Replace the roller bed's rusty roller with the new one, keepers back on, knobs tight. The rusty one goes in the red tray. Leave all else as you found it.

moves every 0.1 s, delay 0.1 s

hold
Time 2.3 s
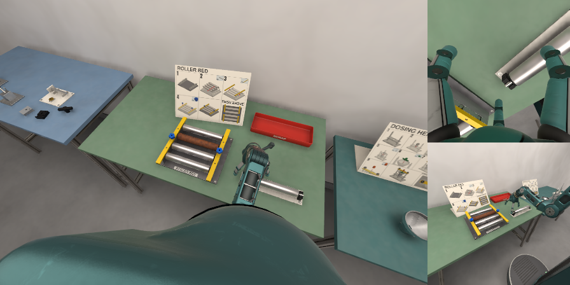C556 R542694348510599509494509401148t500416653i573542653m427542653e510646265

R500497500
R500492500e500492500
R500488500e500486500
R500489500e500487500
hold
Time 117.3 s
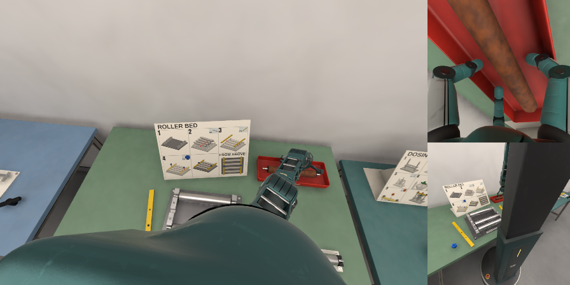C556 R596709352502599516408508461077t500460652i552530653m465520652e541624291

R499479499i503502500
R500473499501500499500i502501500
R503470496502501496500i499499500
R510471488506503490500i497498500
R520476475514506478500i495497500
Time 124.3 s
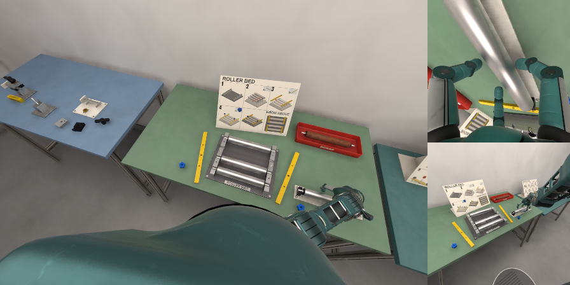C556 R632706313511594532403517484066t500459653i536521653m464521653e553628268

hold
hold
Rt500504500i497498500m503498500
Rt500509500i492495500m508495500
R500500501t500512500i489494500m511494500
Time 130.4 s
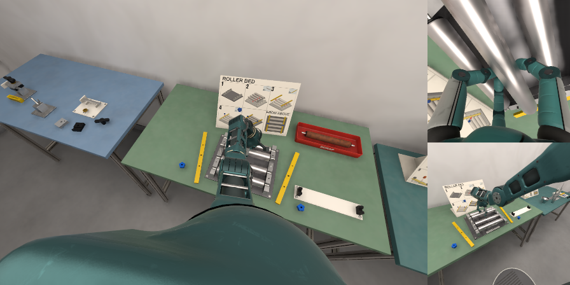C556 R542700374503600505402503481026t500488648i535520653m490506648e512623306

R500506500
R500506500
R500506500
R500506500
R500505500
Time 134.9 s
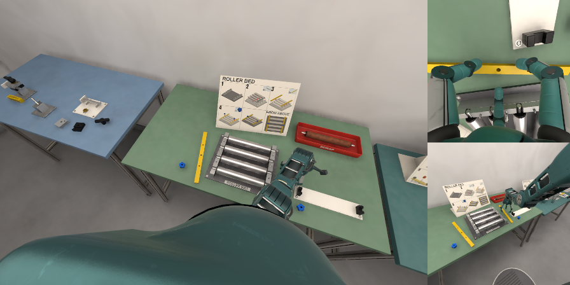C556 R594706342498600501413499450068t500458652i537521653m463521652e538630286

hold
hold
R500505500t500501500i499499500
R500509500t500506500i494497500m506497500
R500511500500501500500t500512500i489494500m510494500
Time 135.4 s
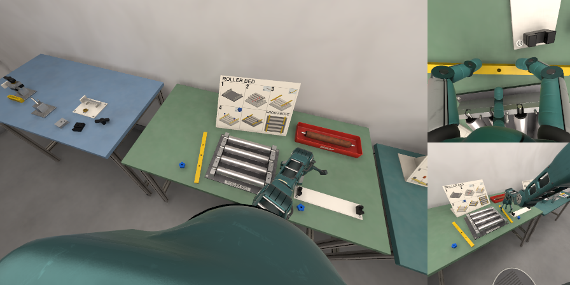C556 R594707343498600501413499450067t500458652i536521653m463521652e538629286

R500511500t500512500i489494500m510494500
R500511500500501499500t500512500i489494500m510494500
R500510500t500511500i490494500m510494500
R499506500t500502499i496498499m504498499
Rt500506498i492495497m508495497
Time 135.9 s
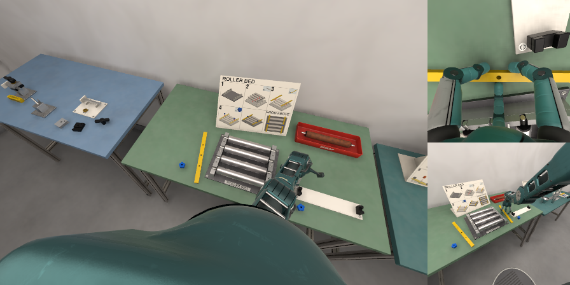C556 R594713343499600501413499451036t500475652i523513652m476514653e540626289

Rt500508497i489494495m511494495
Ri490494496
R500499500
R500495499
R500490499
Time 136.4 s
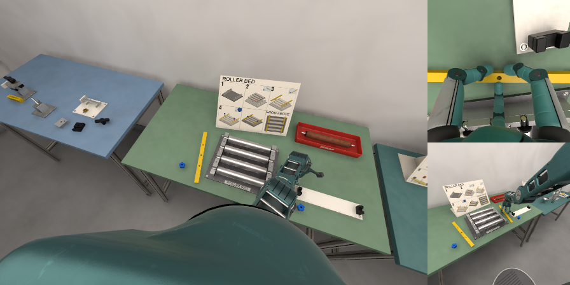C556 R594713343499600501413499451026t500480651i517510650m479512652e540626289

R500486500
R500484500
R500484500
R499491500
R500497500
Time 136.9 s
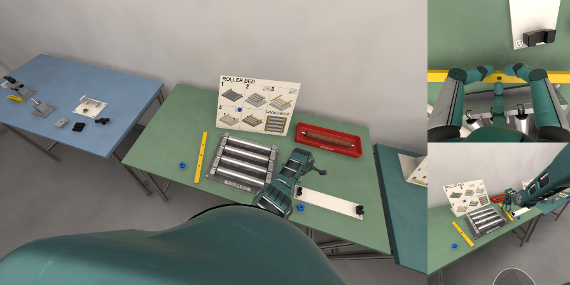C556 R594706343499600501413500451025t500481651i516509650m479512652e537630286

hold
hold
R492490503500498501500
R484480506500496500500
R476476508500494500500
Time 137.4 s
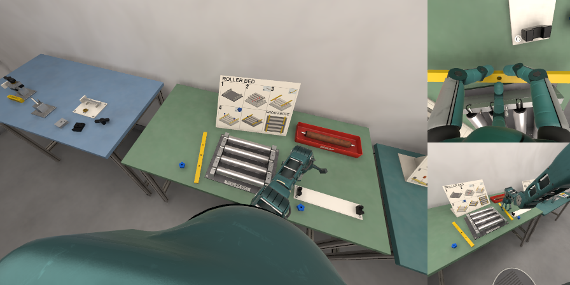C556 R592702344498600501414499449025t500481651i516509650m479512652e536631285

R471476510500493500500
R467480512500492500500
R466488512500491501500
R471497510500492501500
R478501509501495501500
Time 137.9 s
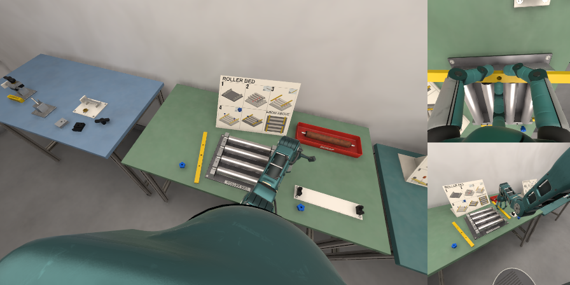C556 R576693349499600501422500437025t500481651i516509650m479512652e527636282

R488502505500497501500
hold
R500500500
hold
hold
R500504500501500500500
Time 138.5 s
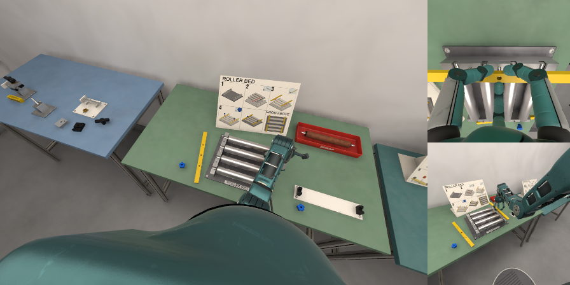C556 R571693351498600501424499434025t500481651i516509650m479512652e524637282

R499508499
R499509499
R500508500501500500500
R501508500
R501508500
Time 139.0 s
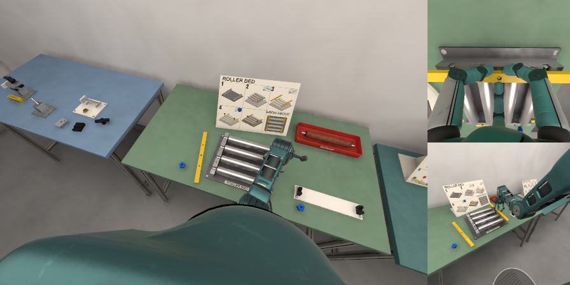C556 R571697351498600502425500434025t500481651i516509650m478512652e524637282

R500507500
R500506501
R500504500
R500501500
hold
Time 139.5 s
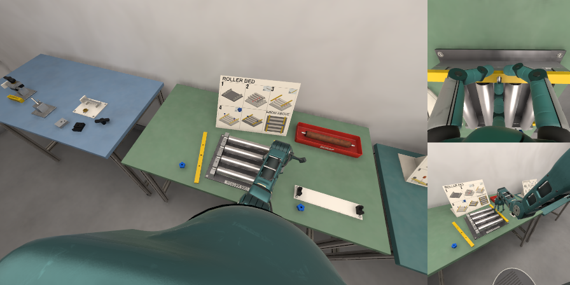C556 R571701351498600503425500434025t500481651i516509650m478512652e525637282

hold
Rt500501499i497498498m508495497
Rt500492501i506503501m499501499
R500499500500501500500t500481502i516509502m489506501
R500498500t500479502i519511503m486508501
R500492500i517510502m486508501
R498486500500502500500i509505500m492504500
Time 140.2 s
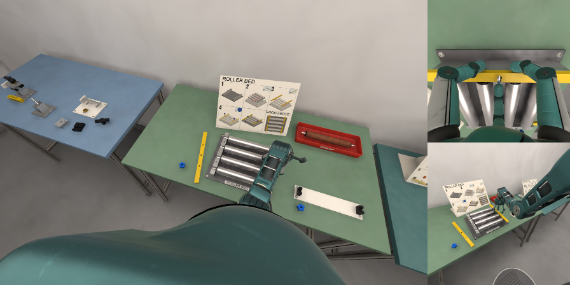C556 R571700351498600503424500435056t500462653i530518653m469518653e524637282

R491479501502512499500
R483475503505524498500
R477477504512534497500
R473481505520540496500
R472485504527541497500
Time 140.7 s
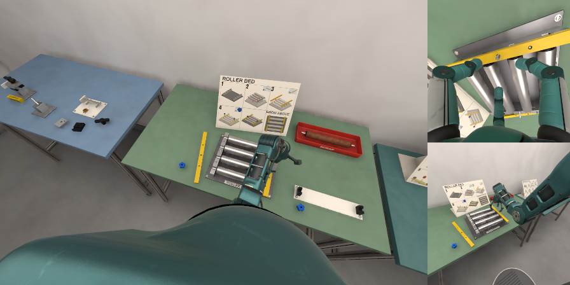C556 R563688353505599516405510471067t500458653i536521652m464521652e518640279

R472486504531539500500
R472487505531538507500
R473487506530537514500
R472489507528536520500
R471491507526534525500
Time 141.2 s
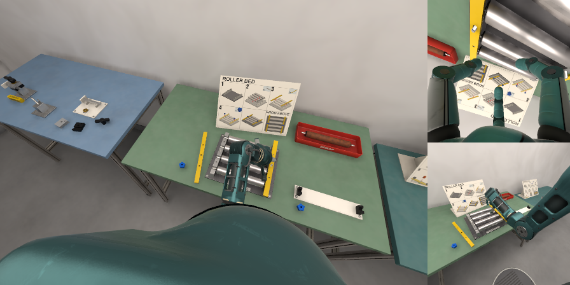C556 R548680357523579557412492546067t500458653i536521652m464521652e507645269

R471492507524532530500
R471493507522530534500
R470495508519529537500
R470497508515529539500
R471500509512528541500
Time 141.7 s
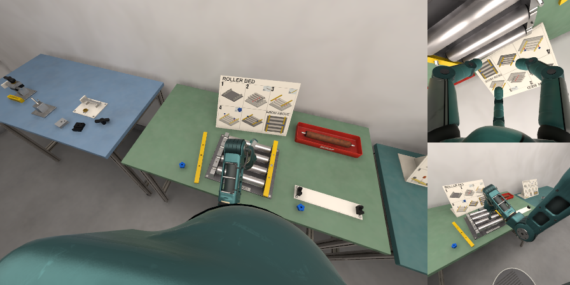C556 R532676361521565574474431568067t500458653i536521652m464521652e506646268

R471502509510527542500
R471505509508527543500
R470507508506527543500
R470510508502528542500
R471512509498529542500
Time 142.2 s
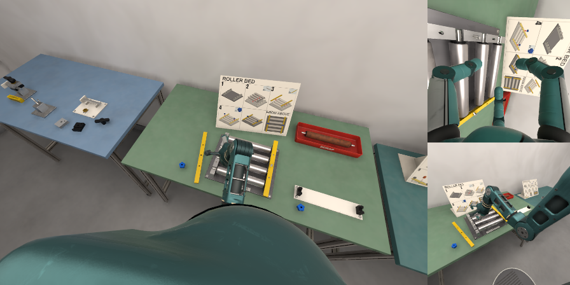C556 R516678365511566575563437546067t500458653i536521652m464521652e507646268

R471514510495530541500
R472516510491532539500
R472518510486534535500
R472519510483535532500
R473520510478536526500
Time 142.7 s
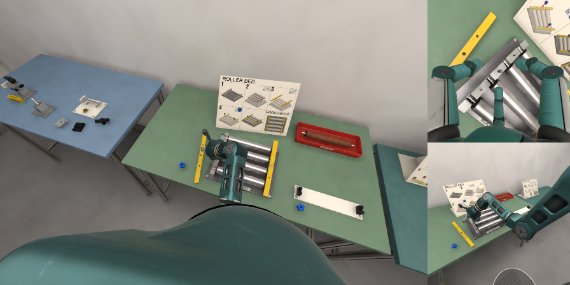C556 R500688369501582557600501496067t500458653i536521652m464521652e506645270

R474520511473537520500
R474521511472539514500
R474521510473540509500
R474521509479539505500
R476520507486537502500
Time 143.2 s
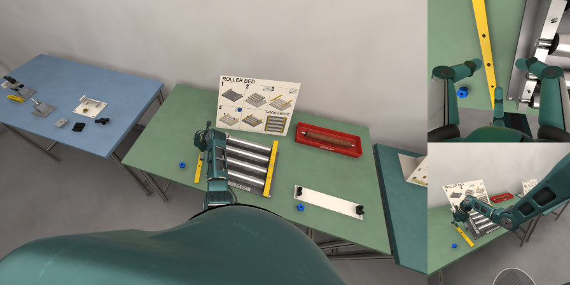C556 R485700373501599511568507427067t500458653i536521652m464521652e501638286

R482515504493527500500
R488509503498517500500
R495504501500508500500
hold
R500500500
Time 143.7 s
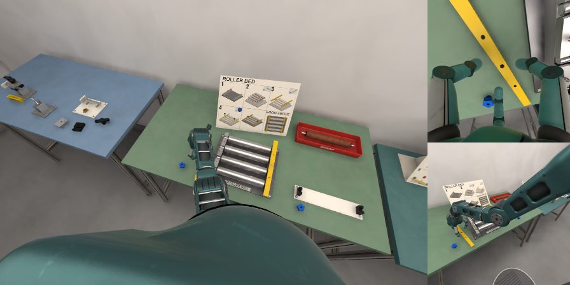C556 R479706375502600500538499407067t500458653i536521652m464521652e494632295

hold
R500501500t500503500i498499500m502499500
R500505499t500509500i493496500m507496500
R501509499t500513500i490494500m510494500
R501511499t500513500i490494500m510494500
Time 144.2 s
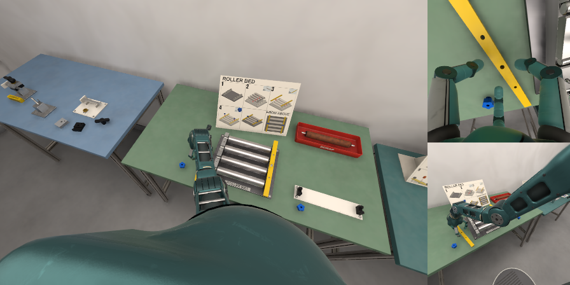C556 R479708375502600500538499407058t500464653i533519652m467519652e494633295

R500511500500499500500t500513500i490494500m510494500
R500512499t500506500i490494500m510494500
R500511499499499500500t500505500i496498500m504497500
R500507500i496498500m504497500
R500504499t500503499i497498499m502499499
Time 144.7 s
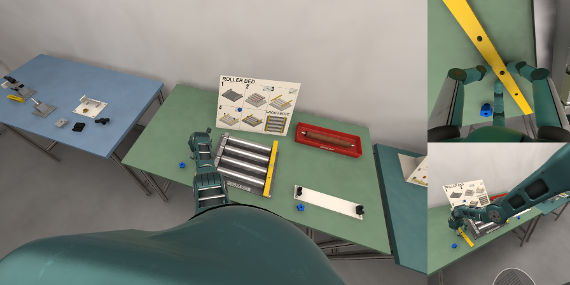C556 R479713375502600500539499408031t500478653i522513653m479512652e494630298

R500504498500500500500t500505498i492495497m506496497
Rt500508496i489494494m509495495
R500501498i489494495m508496496
R500497498t500507497m507496497
R500490499m506497498
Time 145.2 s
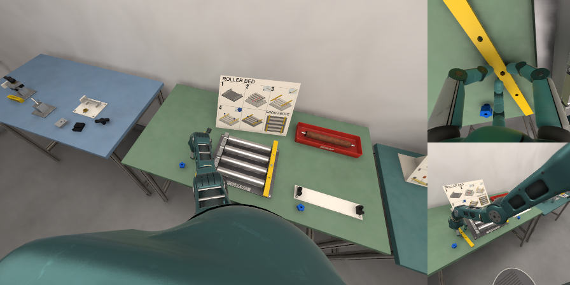C556 R479713374502600500539499408026t500481651i521512652m483510650e494631297

R500485500
R500484500
R501485500
R501491500m505498498
Rm505499498
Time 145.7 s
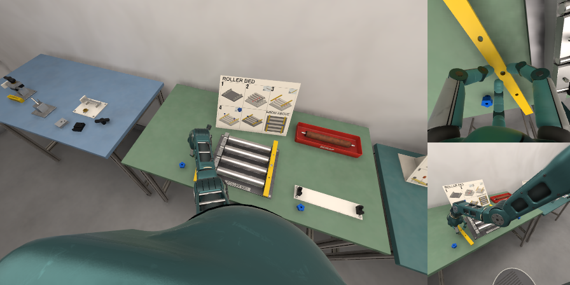C556 R479706374502600500539499408025t500482651i521512652m483510651e494633295

Rm505499498
Ri489493495m506499498
R501498500m506499498
R508489500500502500500m506499498
R518480500499504500500i489493495m506500498
R526476500499506500500i489493495m506500498
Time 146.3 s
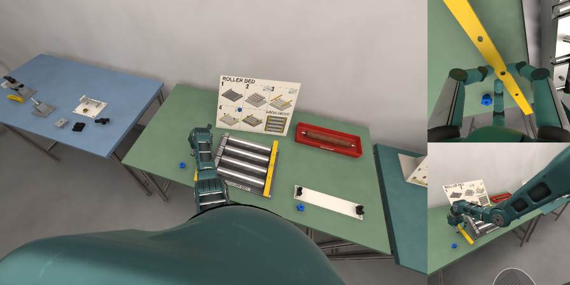C556 R480704374502600500538499408025t500482651i521512652m483510651e495634294

R531475500499507499500i489493495m506500498
R536480500499508499500t501505499i489493495m506500499
R538488501499509499500i489493495m506500499
R532496500499507499500i489493495m506500499
R525500501500505499500t501505498i489493495m506500498
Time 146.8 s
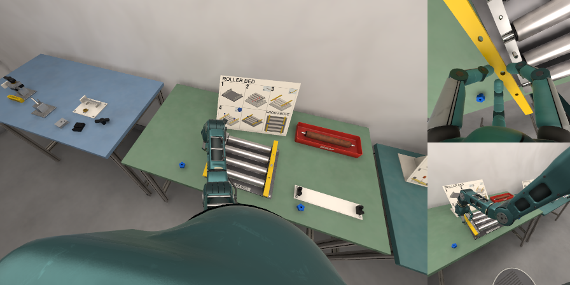C556 R498693374502600498525498403025t500482652i521512652m483510651e501635292

R514502500500503499500t501504498i489493495m505501498
Rt501503499i490494496m504502499
Ri491494496m503502499
Ri491494496m504502499
Ri491494496m504502499
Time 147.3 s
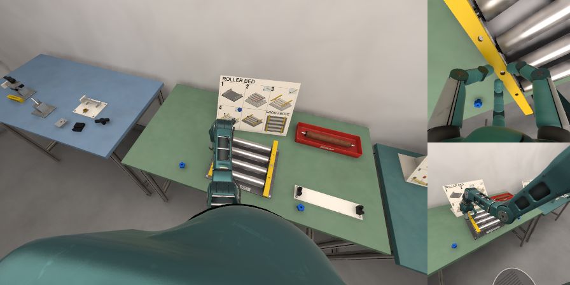C556 R504693374503600498520497402026t500481652i521512652m483510651e504635292

Rt501503498i491494496m504502499
R500502500i491494496m504502499
R500506500i491494496m503502499
R500508500500500499500t501504498i488492494m505501498
R500508500t501505498i487492494m506501498
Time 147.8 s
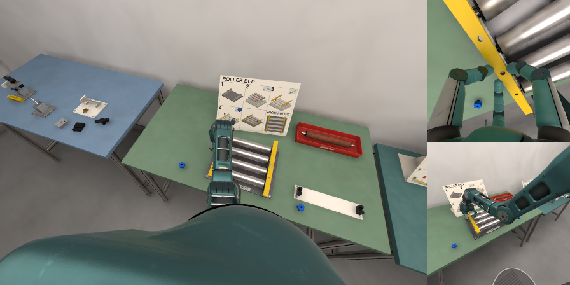C556 R504694374503600498520497402026t500481651i521512652m483510651e504635292

R500508500t501505498m506501498
R500508500t501505498i489493494m506501498
R500508500t501505498i489493494m506501498
R500507500i489492495m506502499
R500505500i489492495m506502499
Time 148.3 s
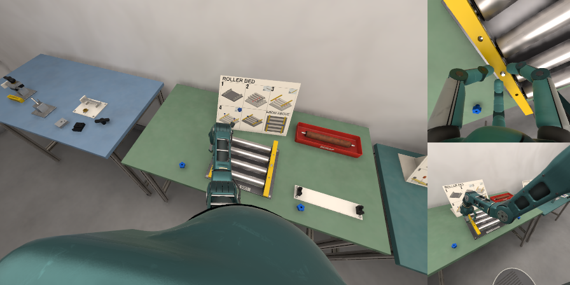C556 R504699374504600498520497402025t500481651i521512652m483510651e503635293

Ri489492495m506502499
Rt501504498i488492495m506502498
R500500499t501504498i488492495m506502498
Rt501504498i488492495m506502498
Rt500502499i494496497m503501499
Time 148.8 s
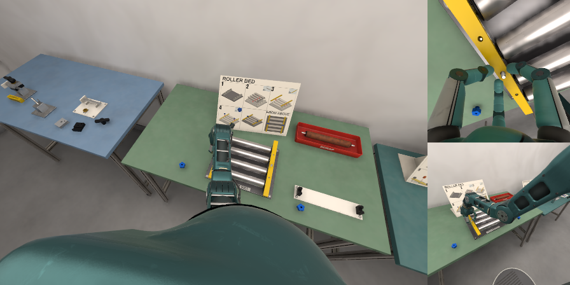C556 R504700374504600498520497402025t500481651i521512652m483510651e503635293

R500500500500501500500t500500501i500500499m500500501
R500499500t500499500i501500500m499501500
Rt500498500i501501500m498501500
R500495500t500497500i501501500m498501500
R500489500t500497500i502501500m497502500
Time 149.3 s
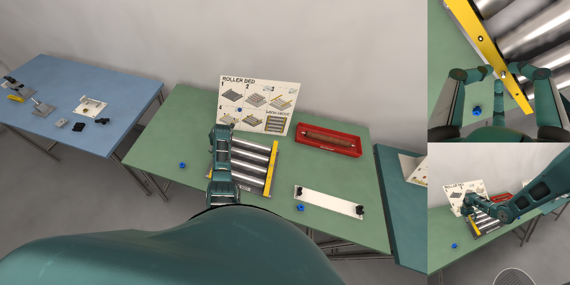C556 R504700374504600498519497402028t500480651i523513652m482510651e503635293

R498484499501493501500t500490501i507504500m492505501
R493481497503479501500t500484501i512507500m487508501
R489482494508467500500t500480501i515509500m483510501
R487488493515459499500t500483500i513508500m485509500
R487493492521457497500i507504500m490506500
